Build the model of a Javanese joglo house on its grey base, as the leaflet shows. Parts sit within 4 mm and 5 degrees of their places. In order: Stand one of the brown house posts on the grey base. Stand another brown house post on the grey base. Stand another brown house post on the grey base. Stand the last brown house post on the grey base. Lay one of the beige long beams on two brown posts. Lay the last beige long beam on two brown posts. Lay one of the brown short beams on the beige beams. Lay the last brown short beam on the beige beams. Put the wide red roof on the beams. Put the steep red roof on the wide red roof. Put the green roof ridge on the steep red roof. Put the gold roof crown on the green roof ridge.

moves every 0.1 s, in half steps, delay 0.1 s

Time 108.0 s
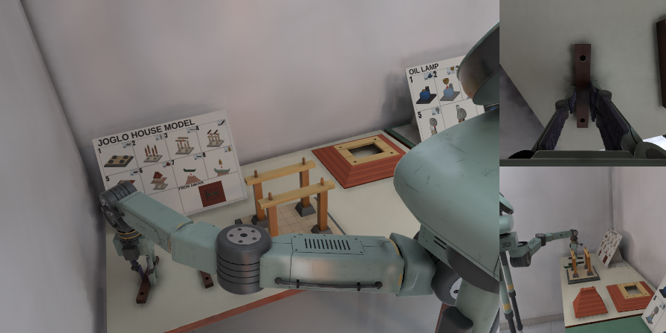C532 R412688425500600500600500496021e483624369

R503444499
R502448501
R499464502
R498482499
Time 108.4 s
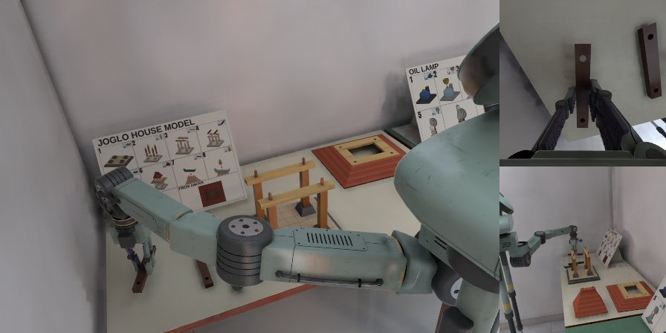C532 R412677424500600500600500496021e483619369

hold
R500500500
hold
R500498500
R500482500
R505462504
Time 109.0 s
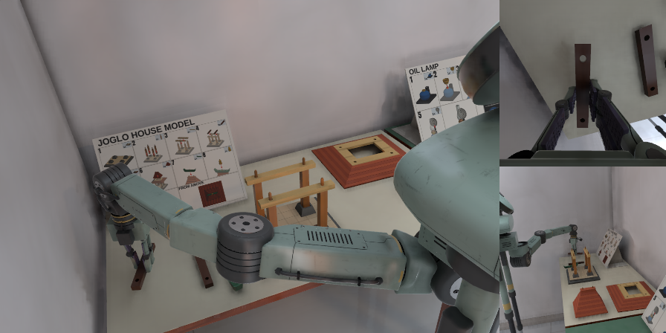C532 R412676424500600500600500496021e483618370

R525438523500498500500
R546420545500496500500
R563420563500490500500
R574430567500486500500
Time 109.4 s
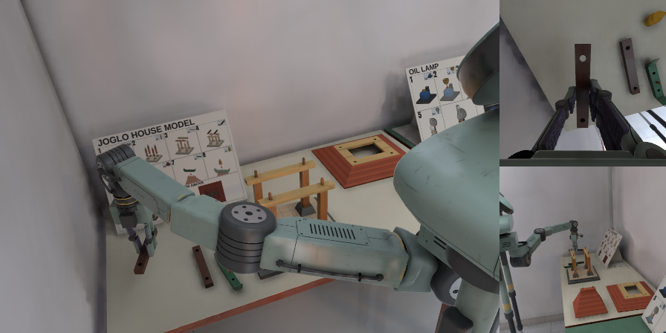C532 R417664429500600500600500497021e485611370

R586436568500484500500
R593438558501484498500
R604442547501484498500
R613448536499484497500
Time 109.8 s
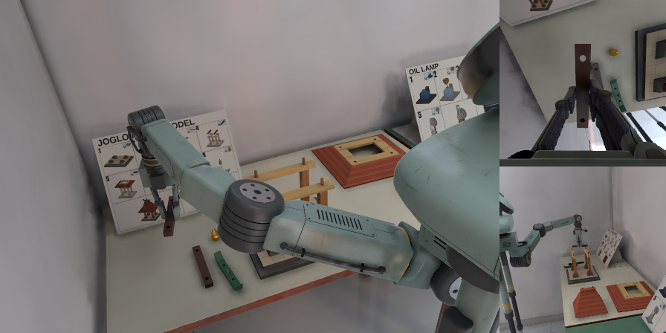C532 R434649443499600500600501508021e488601371

R618456523499484497500e511474474
R622460514499484497500e508484471
R622464509501484498500e503496473
R618464508501486498500e505490483
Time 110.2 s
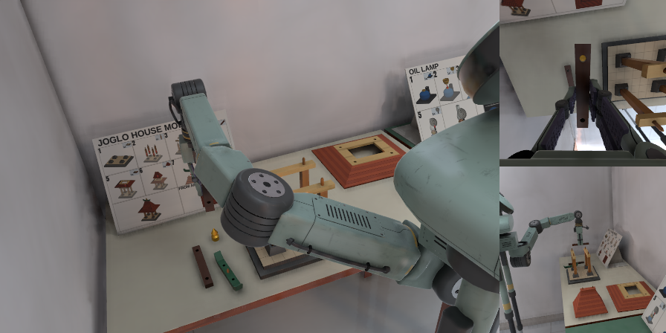C532 R460639449499600500598501520021e491594366

R612466506500488496500e509484489
R605468502500490496500e503496499
R584478500e497506501
R562492502
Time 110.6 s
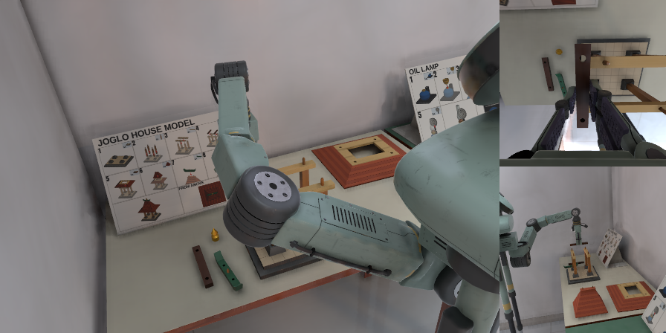C532 R484632450499600500596501529021e492592363

R534506501
R514512502
hold
R500502500500500500500
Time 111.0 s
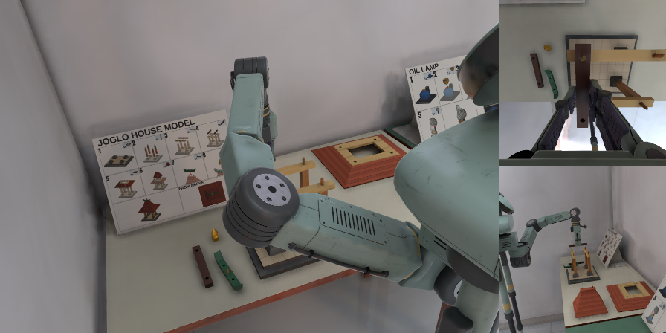C532 R492632451500600500596500529021e492593363

hold
hold
hold
R499504502
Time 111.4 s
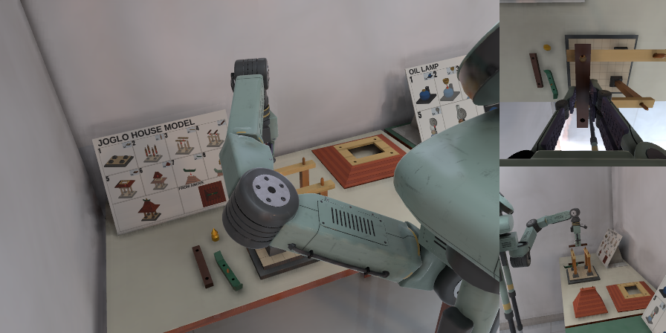C532 R492632451500600500596500530021e492593363

R498506504
R498508504
R499508502
hold
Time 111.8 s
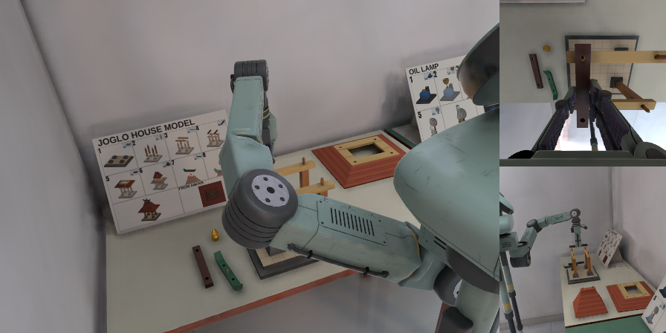C532 R492634451500600500596500530021e492593363

R500502500
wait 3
R498502499
R497506501
R497510501
